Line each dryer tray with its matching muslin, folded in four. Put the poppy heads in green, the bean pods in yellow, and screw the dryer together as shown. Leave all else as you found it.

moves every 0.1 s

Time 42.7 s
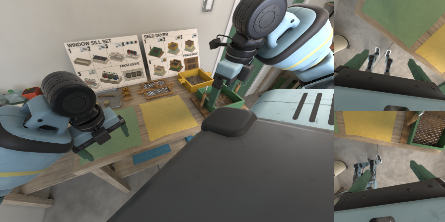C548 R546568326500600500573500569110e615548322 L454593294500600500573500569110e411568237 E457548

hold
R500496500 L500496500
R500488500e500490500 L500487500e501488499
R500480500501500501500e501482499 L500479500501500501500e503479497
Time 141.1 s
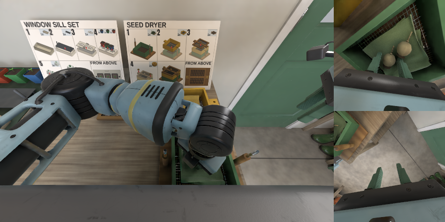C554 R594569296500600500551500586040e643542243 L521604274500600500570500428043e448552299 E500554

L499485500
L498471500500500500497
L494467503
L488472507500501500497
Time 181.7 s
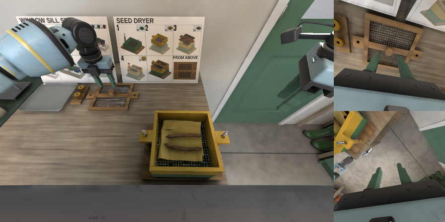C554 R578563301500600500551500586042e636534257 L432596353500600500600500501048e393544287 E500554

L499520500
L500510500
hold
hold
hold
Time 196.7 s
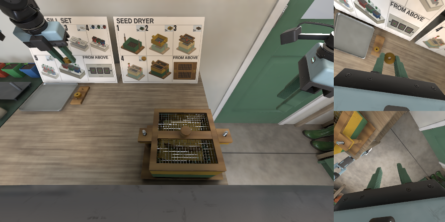C554 R578563301500600500551500586042e636534257 L408565354495597525599502512027e377531273 E500554

L549502474497517500500e502498501
L549502474497517500500e503498503
L549501474497516500500e506499506
L549501474497516499500e508499508
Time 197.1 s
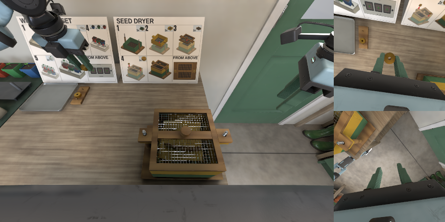C554 R578563301500600500551500586042e636534258 L429566343500597522599503488027e378531275 E500554

L550500474498516499500e511498510
L550499475498516499500e513495511
L550499475498517499500
L549498475499517499500
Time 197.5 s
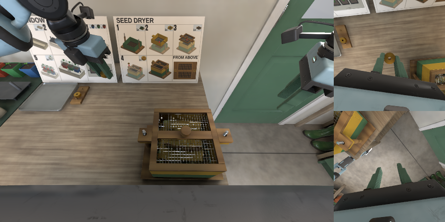C554 R578562301500600500551500586042e636534258 L451565332506598519593501464027e384529279 E500554

L548499475499516499500
L548499474499516499500
L549498473499517499500
L549499473499516499500e527495516
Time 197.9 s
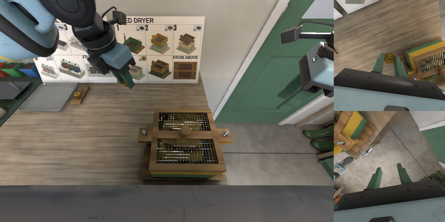C554 R578563301500600500551500586042e636534258 L472564320511598516581500442027e393528286 E500554

L549501473499516499500e528494515
L548500474500516498500
L547499475500516498500
L547498475501517498500
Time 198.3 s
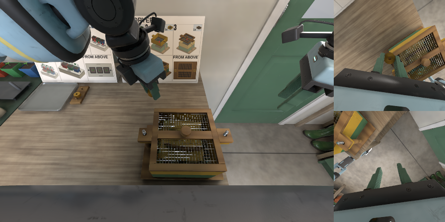C554 R578562301500600500551500586042e636534258 L493564309517598512565498424027e406526292 E500554

L548500476501517498500
L549500476501516498500e539495510
L550499475501516498500
L549499474501516498500
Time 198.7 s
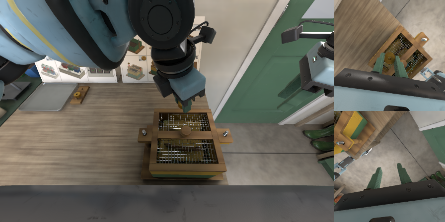C554 R578562301500600500551500586042e636534258 L514564298522597509544498410027e424524297 E500554

L548500474501516497500
L549500474502516497500
L548500475502515497500
L541502479502513497500
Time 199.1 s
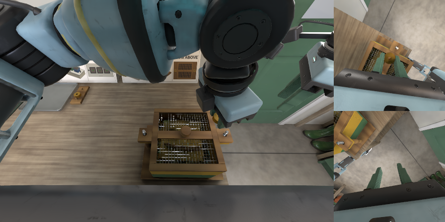C554 R578562301500600500551500586042e636534258 L535564287527596506523499403027e443525298 E500554

L531506485501510498500e527500497
L516509492501505499500e513503499
L505511497e504504500
L500512500500500499500
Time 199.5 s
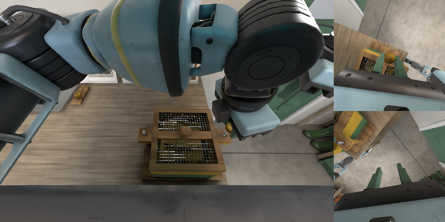C554 R578563301500600500551500586042e636534257 L541569284529596505516500401027e451526298 E500554

L499510501
L500505500
hold
hold
hold
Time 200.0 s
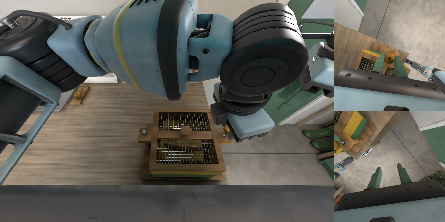C554 R578563301500600500551500586042e636534258 L541571284529596505516500401027e450528298 E500554

hold
L499500500
L499501500
L499503500
L500504500
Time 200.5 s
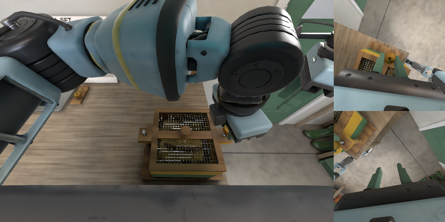C554 R578563301500600500551500586042e636534258 L541572284529596505516500401027e450528298 E500554

L500505500
L500506500
L500506500
L500506500
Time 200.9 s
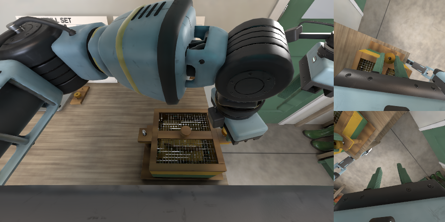C554 R578563301500600500551500586042e636534257 L541574284529596505516500401027e450530298 E500554

L500506500
L500505500
L500503500
L500502500
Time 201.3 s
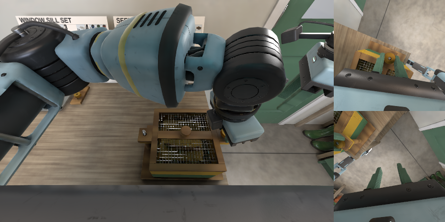C554 R578563301500600500551500586042e636534257 L541576284529596505516500401027e450531298 E500554

hold
hold
L500500500500500500517
hold
hold
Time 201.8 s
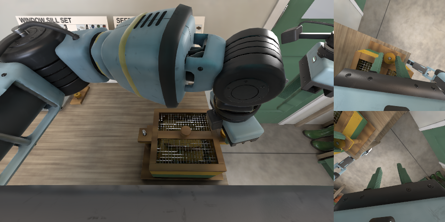C554 R578563301500600500551500586042e636534258 L541576284529596505516501401041e450531298 E500554

hold
L499496501
L497483502
L489474505499499500500
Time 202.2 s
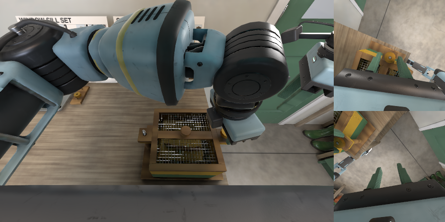C554 R578563301500600500551500586042e636534257 L540573285529596505516500401044e449530298 E500554

L473479511497494501500
L458489517496489502500e462495501
L451496521496487503500e455498501
L449499523496486503500e453501499
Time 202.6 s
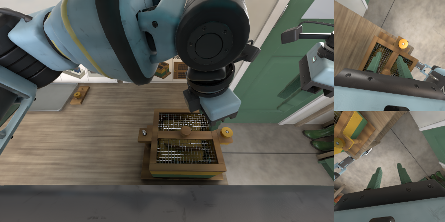C554 R578563301499600500551500586042e636534257 L525567291526596504529496404044e435527299 E500554

L449501523496487503500e453503496
L450501522496487503500e454502493
L449500522496487503500
L450499522497487502500
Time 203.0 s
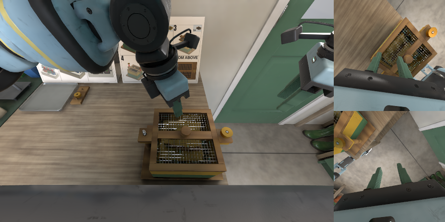C554 R578563301499600500551500586042e636534257 L503567301522597503548492412044e415529296 E500554

L450498523497487503500
L451498523497487503500
L450499523497486503500
L450501522497486503500e468500483
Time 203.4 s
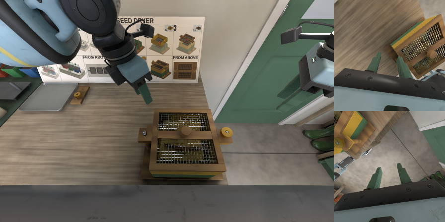C554 R578563301499600500551500586042e636534257 L481567311518598503565491424044e398531290 E500554

L450500523497487503500
L450499523498487503500
L450500523498487503500
L450499522498487503500
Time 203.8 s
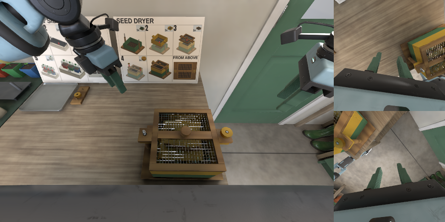C554 R578563301499600500551500586042e636534257 L459567321514599502579491439044e387531282 E500554

L450498522498486503500e481499485
L450498523498486503500e485498487
L449500524498487503500e488500489
L449501524498487503500e490501492
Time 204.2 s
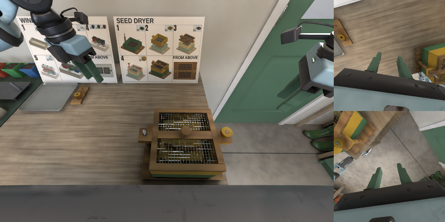C554 R578563301499600500551500586042e636534258 L437566331510600501589492456044e380531276 E500554

L448501524499486503500e493499492
L449501523499487503500e494498493
L450500521499487503500
L451500521499486504500
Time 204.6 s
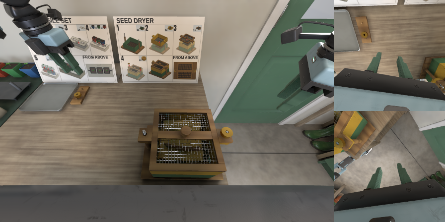C554 R578563301500600500551500586042e636534258 L415566340506600500597494475044e378531274 E500554

L451503522500485504500
L454509521500486504500
L462518517500489503500
L472525513500493502500
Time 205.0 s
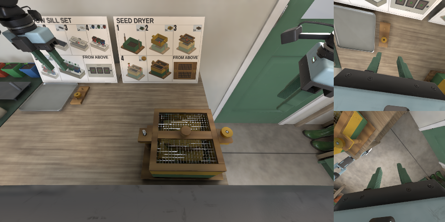C554 R578563301500600500551500586042e636534257 L396570349501600500600499495044e379532275 E500554

L483530508500496501500
L492532504e498510499
L497533502e497510497
L499533501
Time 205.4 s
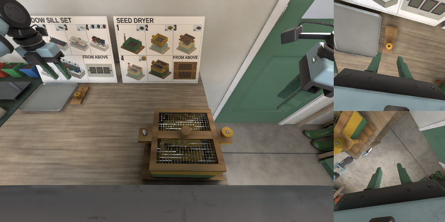C554 R578563301500600500551500586042e636534258 L391584351500600500600500498044e379537275 E500554

L500534500
L500532500
L500527500
L501520500
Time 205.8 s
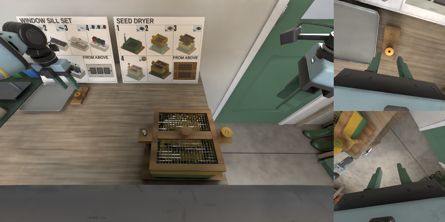C554 R578563301500600500551500586042e636534257 L390597351500600500600500498044e378543275 E500554

L501510500
hold
hold
hold
hold
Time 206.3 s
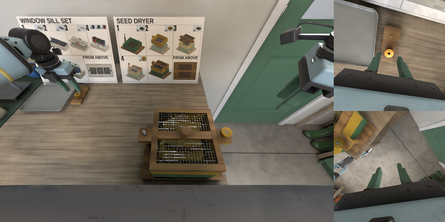C554 R578563301500600500551500586042e636534258 L391600351500600500600500498044e378544275 E500554

L500508500
L501515499
L501517499
L501514499
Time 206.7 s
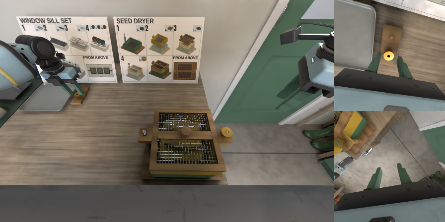C554 R578563301500600500551500586042e636534257 L391606351500600500600500498044e378546275 E500554

L500513499
L500511500
L500507500
hold
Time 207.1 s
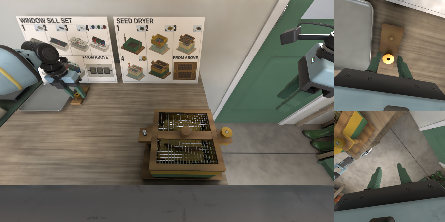C554 R578563301500600500551500586042e636534257 L391610351500600500600500498044e378548275 E500554

L500500500
L500500500500500500460
L500500500500500500460
L500500500500500500460
hold
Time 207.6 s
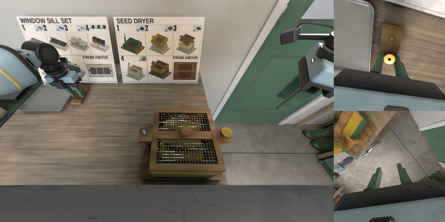C554 R578563301500600500551500586042e636534258 L391610351500600500600500498029e378548275 E500554

hold
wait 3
R497501498500493500500 L499486500e498490498
R493501495500486500500 L499470500
R487501491500477500500 L500454499
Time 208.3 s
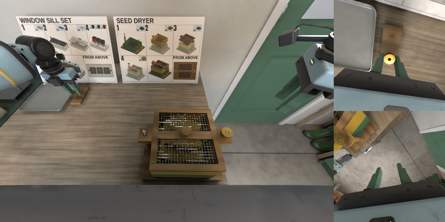C554 R576563300500600500543500590042e636534258 L391603351500600500600500498029e378545275 E500554

R483501489500470500500 L501446498
R480502487500464500500 L501440499
R479502485500461500500e494498510 L502440499e505474504
R478502484500459500500e493498511 L511445494500498500500e503476501
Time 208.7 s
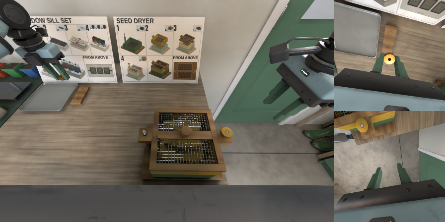C554 R568564294500600500492500600042e633535262 L391579350501600500600499498029e378535275 E500554

R478502484500459500500e493493511 L522455486500495501500e500481496
R477502484500459500500e491492511 L532472478500492501500e495490494
R478502485500460500500e490495513 L538487473500490500500e492495490
R478503487499459500500e488500517 L541497470499488499500
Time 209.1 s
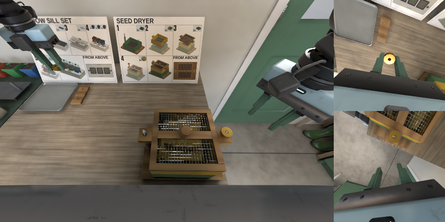C554 R559565288500600500436500577042e629532267 L404565342499600501600501509029e376530272 E500554

R479504491499459500500e487503517 L542500470499488499500
R483504495500459501500e489500513 L543501471499489499500
R487504497500459501500e492496509 L545500471500489499500
R490504498500460500500e493497508 L544499471500488499500
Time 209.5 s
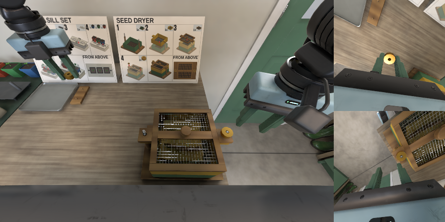C554 R551566285500600499403500526042e624532273 L422565329500600500597500526029e375529271 E500554

R490504498500459500500e491502509 L543499471500488499500
R489505499500459500500e492506510 L542500470499489499500
R489504500500459501500e492506509 L542499470499489500500
R490505500500459501500e492497506 L542499470499489500500
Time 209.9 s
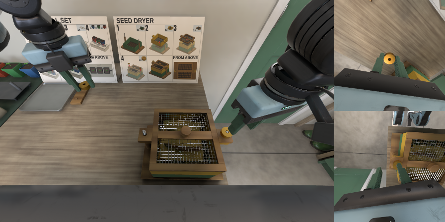C554 R547568284500600500406500465042e621534277 L440564316499600500591500542029e379527274 E500554

R490505500500460500500e494496506 L542498471500489499500
R490504500500463500500 L543499470500489499500
R490503501500467500500 L544498470500489499500
R493503501500474500500 L543499469499488500500
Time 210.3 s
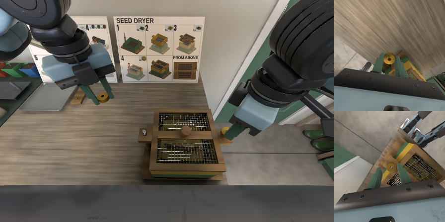C554 R542570284500600500439500421042e617534280 L459564303500600501582500557029e387524280 E500554

R496502501500482500500 L542499469499488500500
R498501500500490501500 L543500469500489499500
R498501500500495501500 L542500471500489499500
R499500500500498500500 L535502476500491500500
